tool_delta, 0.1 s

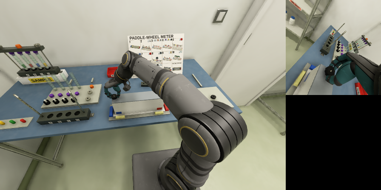R -143 392 358, 1 100 -1, -99 1 15, 22, tips 11 23 104, 20 58 105, 5 56 105. Base. Head -7 47. Camera 529, 0 73 68, 100 0 0

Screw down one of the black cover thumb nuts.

R502501498499500566485t504519494i498489497m500491497 B500500500
